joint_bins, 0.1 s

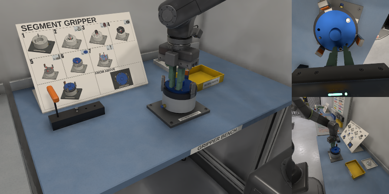R joints -29 25 98 0 57 102, 452 144 120, 0 0 -100, -95 -30 0, 15. Torso joints 438. Base. Camera -38 579 459, 72 -48 -51, -55 -84 1

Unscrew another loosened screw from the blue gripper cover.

128 128 128 128 128 169 34 128 128 128 128
